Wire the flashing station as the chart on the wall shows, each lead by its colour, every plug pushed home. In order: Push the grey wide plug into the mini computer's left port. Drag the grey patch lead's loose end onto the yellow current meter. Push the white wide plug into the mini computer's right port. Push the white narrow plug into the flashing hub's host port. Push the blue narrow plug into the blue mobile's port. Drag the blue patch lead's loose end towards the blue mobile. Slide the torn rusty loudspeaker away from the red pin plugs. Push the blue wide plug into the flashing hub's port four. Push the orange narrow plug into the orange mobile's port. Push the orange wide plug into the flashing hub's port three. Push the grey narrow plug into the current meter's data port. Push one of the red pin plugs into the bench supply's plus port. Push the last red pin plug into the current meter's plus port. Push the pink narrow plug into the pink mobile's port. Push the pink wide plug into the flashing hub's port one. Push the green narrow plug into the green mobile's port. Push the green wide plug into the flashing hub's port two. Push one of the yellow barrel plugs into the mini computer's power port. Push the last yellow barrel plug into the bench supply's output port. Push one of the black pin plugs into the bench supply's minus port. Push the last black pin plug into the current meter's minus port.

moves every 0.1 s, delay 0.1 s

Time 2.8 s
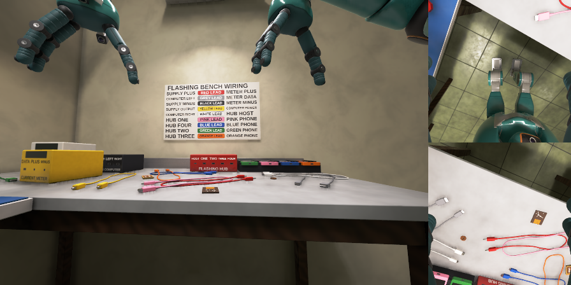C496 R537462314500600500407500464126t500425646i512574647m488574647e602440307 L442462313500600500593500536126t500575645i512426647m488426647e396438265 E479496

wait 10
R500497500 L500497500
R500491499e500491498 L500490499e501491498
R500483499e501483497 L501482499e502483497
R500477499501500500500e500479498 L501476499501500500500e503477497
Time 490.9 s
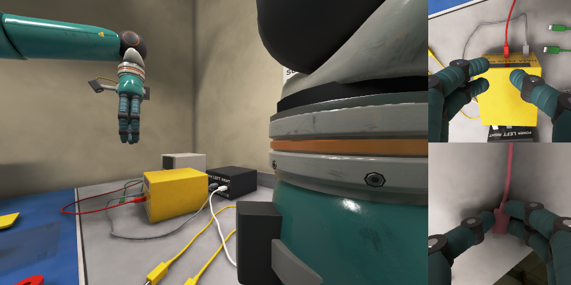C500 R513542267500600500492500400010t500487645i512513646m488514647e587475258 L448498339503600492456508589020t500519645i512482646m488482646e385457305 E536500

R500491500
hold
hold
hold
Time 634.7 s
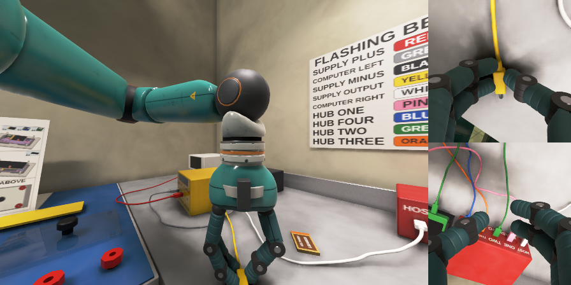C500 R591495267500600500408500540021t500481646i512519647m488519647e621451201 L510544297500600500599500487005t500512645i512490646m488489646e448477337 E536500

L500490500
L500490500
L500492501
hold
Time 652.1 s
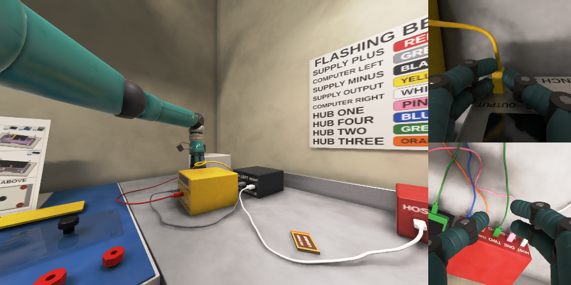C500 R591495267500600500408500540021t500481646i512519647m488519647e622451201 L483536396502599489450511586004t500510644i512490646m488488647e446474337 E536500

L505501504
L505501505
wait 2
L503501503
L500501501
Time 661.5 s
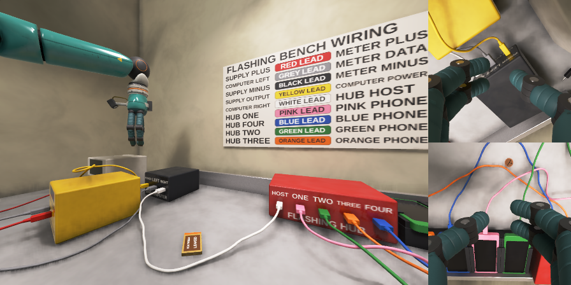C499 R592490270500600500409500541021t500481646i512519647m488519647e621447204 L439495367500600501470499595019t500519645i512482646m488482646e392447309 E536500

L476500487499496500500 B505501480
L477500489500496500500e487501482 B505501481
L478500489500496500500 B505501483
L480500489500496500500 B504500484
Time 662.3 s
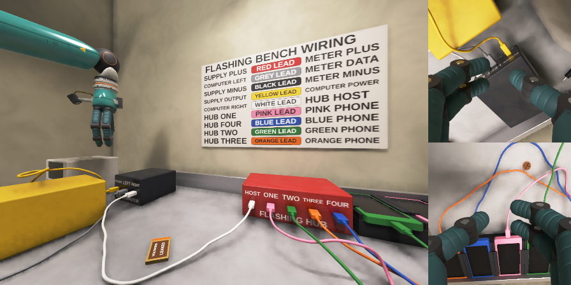C500 R591492272500600500409500540021t500481646i512519647m488519647e621449205 L419497358500600501460499592019t500519645i512482646m488482646e381447294 E536500

L488500493500498500500 B503500490
L491500494499498500500 B502500492
L494500495 B501500494
L494500496500499500500 B501500495
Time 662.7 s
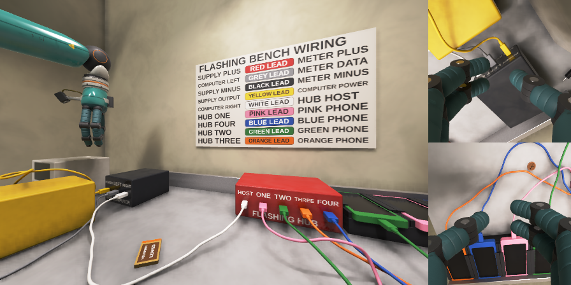C500 R590492272500600500408500540021t500481646i512519647m488519647e621449206 L414497355500600500457500590019t500519645i512482646m488482646e379447289 E536500

hold
L498500499 B501500499
hold
L500500500
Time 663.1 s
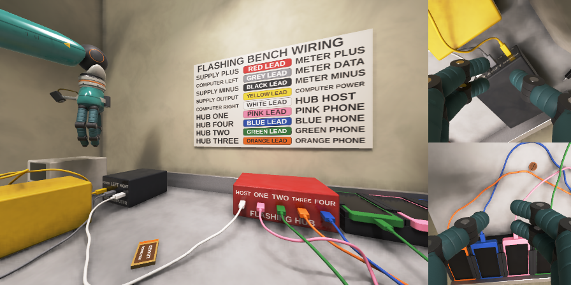C500 R590492272500600500408500540021t500481646i512519647m488519647e621449206 L412497354500600500456500590019t500519645i512482646m488482646e378447288 E536500

hold
hold
L499501511500504500500
L499503524500508500500
L500503535500512500500
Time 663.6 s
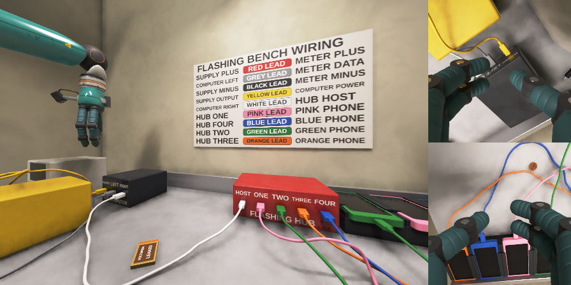C500 R590492272500600500408500540021t500481646i512519647m488519647e621449206 L412498356500600500458500591019t500519645i512482646m488482646e379447289 E536500

L500502542500515500500
L499503545500517501500
L498505547501517501500
L497505548501516500500
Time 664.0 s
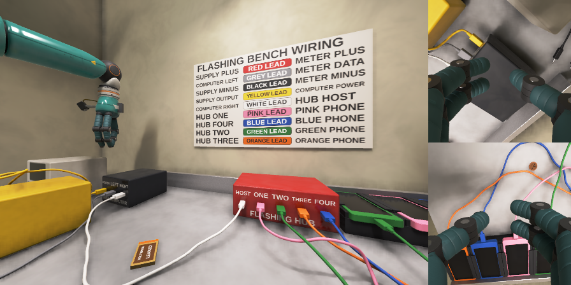C500 R590492272500600500408500540021t500481646i512519647m488519647e621449206 L411499373500600499479501598019t500519645i512482646m488482646e386448303 E536500

L496506547501516500500
L496510539501513501500
L497514531501510501500
L498518525501508500500
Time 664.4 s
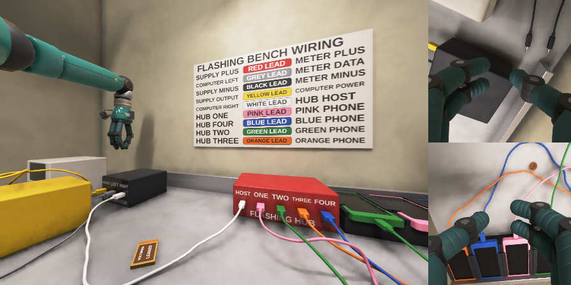C500 R590492272500600500408500540021t500481646i512519647m488519647e621449206 L410502392500600499501501600019t500519645i512482646m488482646e399453319 E536500

L498521521501506500500
L498523519501505501500
L498523517501505501500
L499524510
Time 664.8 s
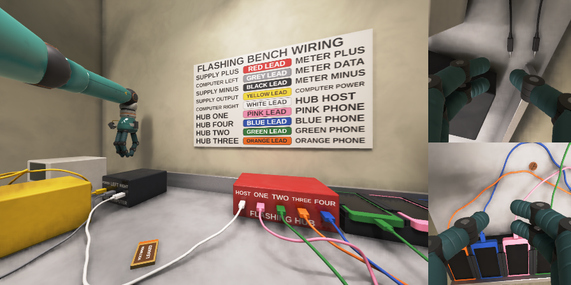C500 R590492272500600500408500540021t500481646i512519647m488519647e621448206 L409511402500600500512500599019t500519645i512482646m488482646e408458328 E536500

L499524504
L499523501
L500523500
L500523500
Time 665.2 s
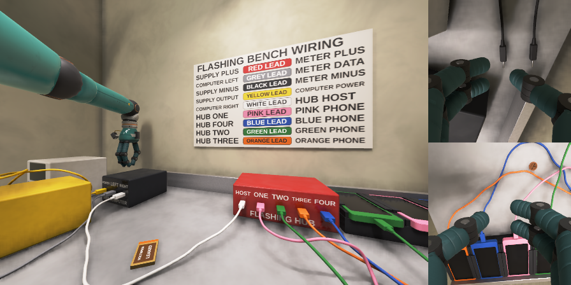C500 R590492272500600500408500540021t500481646i512519647m488519647e621448206 L408523405500600500514500599019t500519645i512482646m488482646e411464330 E536500

L500522500
L500519500
L501514499
L501508499
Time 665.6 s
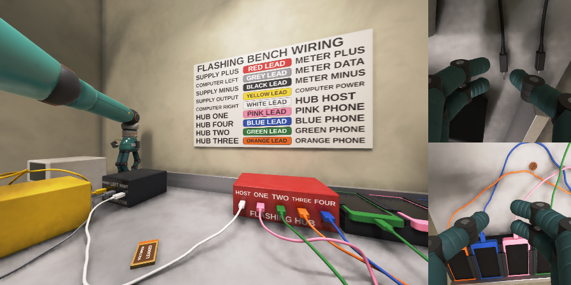C500 R590492272500600500408500540021t500481646i512519647m488519647e621449206 L408531405500600500514500599019t500519645i512482646m488482646e410466330 E536500

hold
hold
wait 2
L499504501500501500500
L499509502
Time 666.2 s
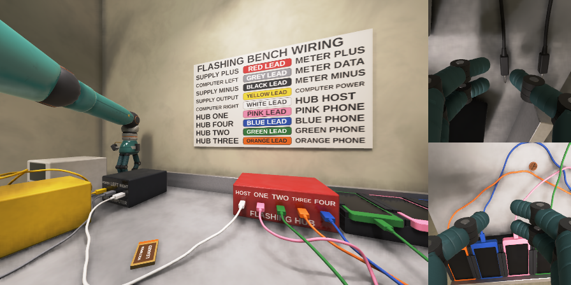C500 R590492272500600500408500540021t500481646i512519647m488519647e621449206 L409533404500600500514500599019t500519645i512482646m488482646e410467330 E536500

L500512503
L500513503500500499500
L500512502
L499510502
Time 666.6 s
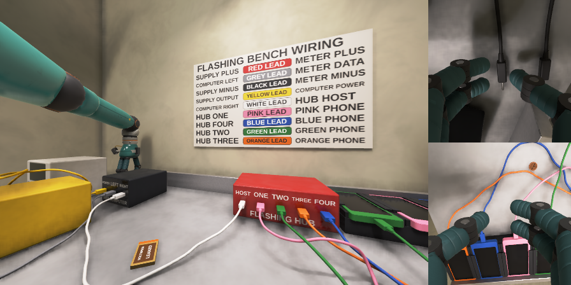C500 R590492272500600500408500540021t500481646i512519647m488519647e621449206 L408538406500600500515500599019t500519645i512482646m488482646e412471332 E536500

L500507502
L500505501
L500503500
L500502500
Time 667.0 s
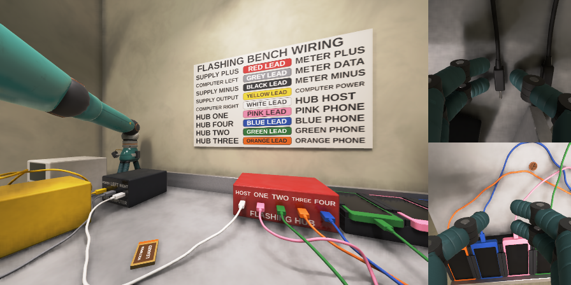C500 R590492272500600500408500540021t500481646i512519647m488519647e621449206 L408541406500600500515500599019t500519645i512482646m488482646e414472332 E536500

L499501500
hold
L500501500
hold
Lt500497500i500503500m500504500
Lt500496500i500504500
Lt500496500i500504500m500505500
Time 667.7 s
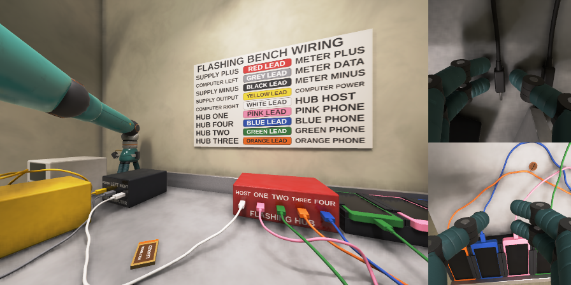C500 R590492272500600500408500540021t500481646i512519647m488519647e621449206 L408541406500600500515500599017t500518645i512484646m488484646e413473333 E536500

Lt500496500i500504500m500505500
Lt500496500i500504500m500505500
Lt500496500i500504500m500505500
Lt500496500i500504500m500505500
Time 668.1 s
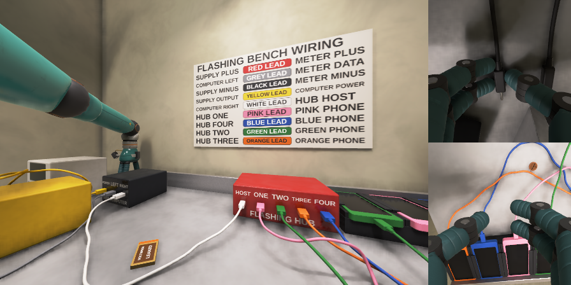C500 R590492272500600500408500540021t500481646i512519647m488519647e621449206 L408541406500600501515499599007t500513646i512489647m488489647e413472332 E536500

Lt500499500i500501500m500501500
Lt500493497i500505498m500505498
Lt500487493i500509495m500510495
Lt500483491i500512494m500513493
Lt500483492i500513495m500514494
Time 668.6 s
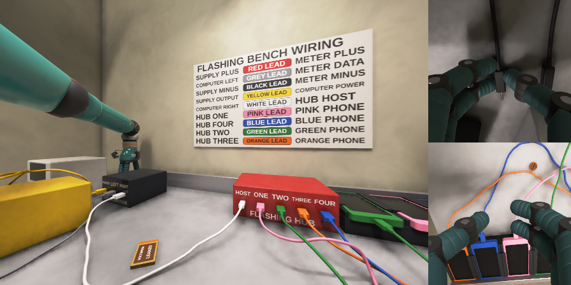C500 R590492272500600500408500540021t500481646i512519647m488519647e621449206 L408541406500600500515500599005t500512645i512490646m488490646e413473332 E536500

L500498500
L500495500
L500493501
L501492500e501493501
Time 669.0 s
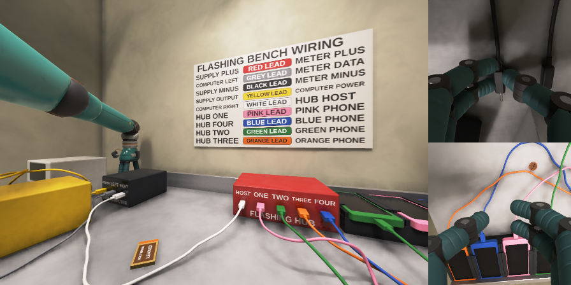C500 R590492272500600500408500540021t500481646i512519647m488519647e621449206 L408541406500600500515500599004t500511644i512490646m488490647e413472332 E536500

L501491500
L500491499
L499495499
hold
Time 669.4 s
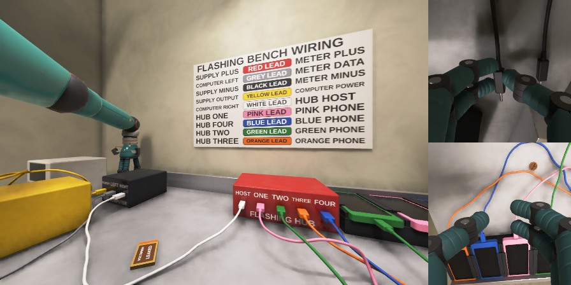C500 R590492272500600500408500540021t500481646i512519647m488519647e621449206 L408537406500600500515499599004t500511644i512490646m488489647e413469332 E536500

hold
hold
L500493500500499500500
L499484500500498499500
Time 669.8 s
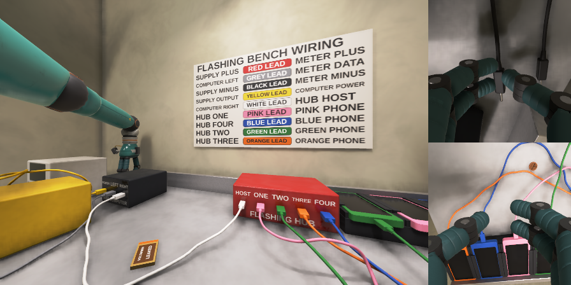C500 R590492272500600500408500540021t500481646i512519647m488519647e621449206 L408536406500600500515500599004t500511644i512490646m488489647e413469332 E536500

L497470498500495497500
L497460497499493497500
L497455497499492496500
L497455498500492496500
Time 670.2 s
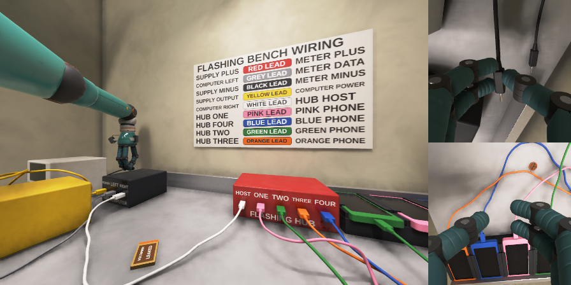C500 R590492272500600500408500540021t500481646i512519647m488519647e621449206 L407522405504600500507500600004t500511644i512490646m488489647e412465331 E536500

L496458498501490495500
L495464498501488494500
L496471499502486493500
L497475499503485492500
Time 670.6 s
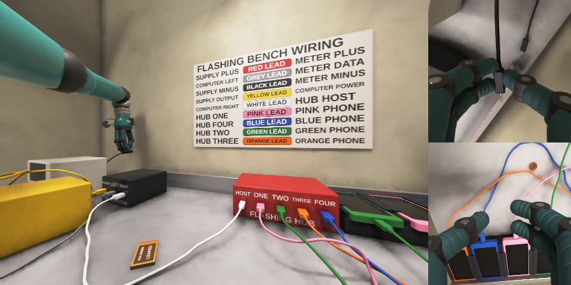C500 R590492272500600500408500540021t500481646i512519647m488519647e621449206 L406503405514599504487498599004t500511644i512490646m488490647e413457330 E536500

L496476498503484492500
L496476497503484492500
L497477497503484492500
L497478498503484492500
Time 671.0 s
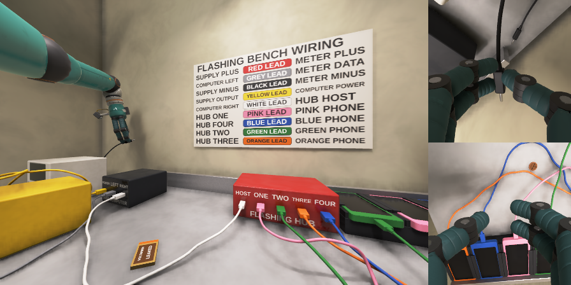C500 R590492272500600500408500540021t500481646i512519647m488519647e621449206 L404494404522597512466496594004t500511644i512490646m488490647e408454327 E536500

L497478498504484492500
L497477498504484492500
L497477498503484492500
L499477498503484492500
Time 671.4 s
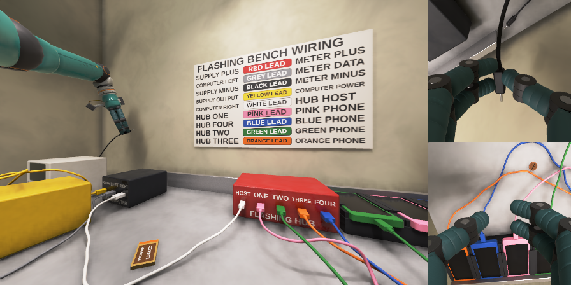C500 R590492272500600500408500540021t500481646i512519647m488519647e621449206 L403484403529593524443496582004t500511644i512490646m488490647e400451320 E536500

L498476498505484492500
L497474498506485492500
L497473498508486493500
L498472498509486494500
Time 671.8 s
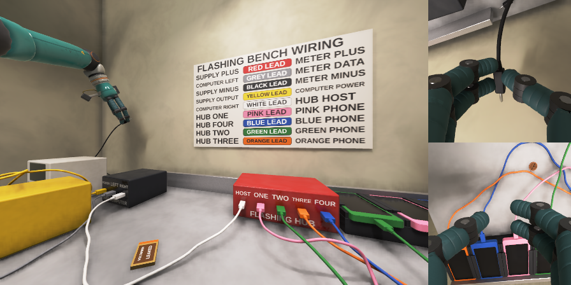C500 R590492272500600500408500540021t500481646i512519647m488519647e621449206 L402471403532585541424498565003t500510644i512490646m488490647e391448310 E536500

L498472498510486495500e483500479
L499472499511486495500
L498472500511486494500
L497473500510486494500
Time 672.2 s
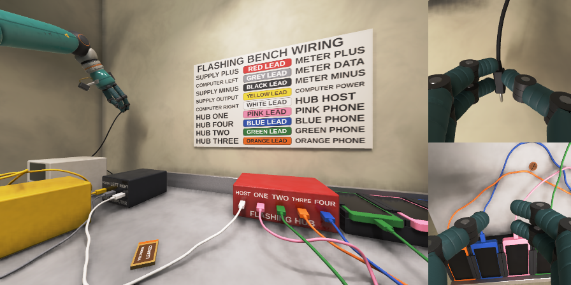C500 R590492272500600500408500540021t500481646i512519647m488519647e621449206 L402460403528576558413496548003t500510644i512490646m488489647e385448303 E536500

L498473501511486495500
L500472502511487495500
L499472501511487495500
L498472499511487495500e495500490
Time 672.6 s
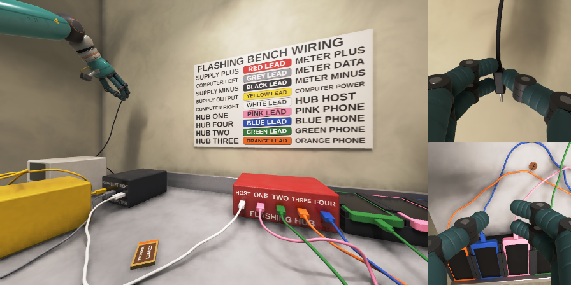C500 R590492272500600500408500540021t500481646i512519647m488519647e621449206 L401447404520564575404497529003t500510644i512490646m488489647e382448296 E536500

L499468498511488495500e496501493
L500463498512489496500e498499496
L501457499514491498500e500497498
L502455500515493499500e502497502
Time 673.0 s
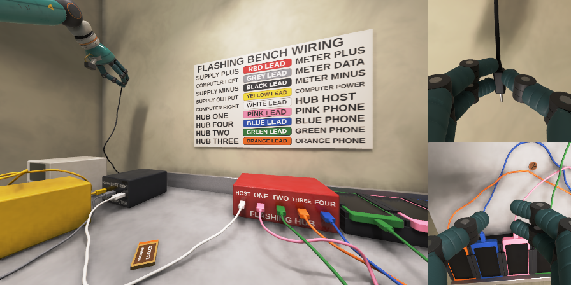C500 R590492272500600500408500540021t500481646i512519647m488519647e621448206 L400432403509548587401499511003t500510644i512491646m488489647e380447293 E536500

L504452500515494499500e504497505
L505451499515494499500e505497507
L505452498516494499500e505498509
L505453497516495500500
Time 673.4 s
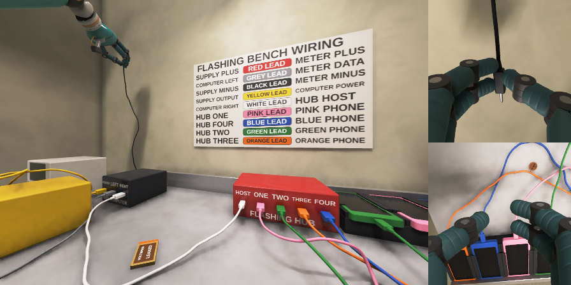C500 R590492272500600500408500540021t500481646i512519647m488519647e621449206 L401410403501527596400499501003t500510644i512491646m488489647e382446295 E536500

L506453493513496500500
L508453490511497500500
L511454488509498500500
L513456486507499500500
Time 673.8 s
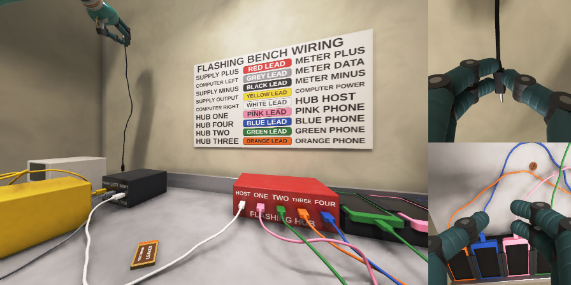C500 R590492272500600500408500540021t500481646i512519647m488519647e621449206 L404389400496509600400500496003t500510644i512491646m488489647e386445301 E536500

L513458485505499500500
L511461485504499500500
L508470488504500500500
L504480493
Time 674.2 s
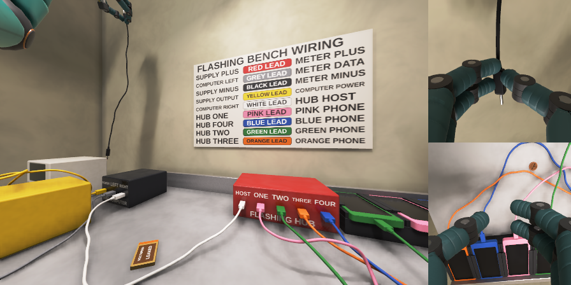C500 R590492272500600500408500540021t500481646i512519647m488519647e621449206 L410372394495502600400500495001t500510644i512493645m488489647e399443316 E536500

L501490497
hold
L500500500501499500500
hold
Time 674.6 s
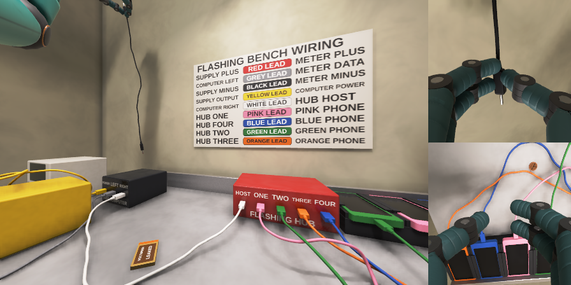C500 R590492272500600500408500540021t500481646i512519647m488519647e621449206 L410368392495500600400500495001t500510644i512493645m488489647e404441319 E536500

L500500500
hold
hold
hold
